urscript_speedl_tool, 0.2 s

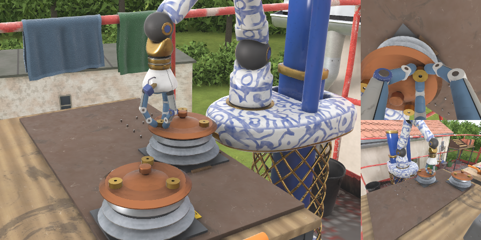R -51 430 1099, 1 100 0, -70 1 72, 21, tips 0 -18 146, 14 7 146, -19 9 146. Base. Camera 1361, 0 36 93, 100 0 0

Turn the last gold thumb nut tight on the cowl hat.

speedl(in_tool([0.000, 0.001, 0.005, 0.01, 0.01, 2.23]), a=5)
rq_move(245)
set_thumb([0.000, 0.000, 0.000])
set_index([-0.001, 0.007, 0.004])
set_middle([0.000, 0.000, 0.000])
set_base([0.000, 0.000, 0.00])
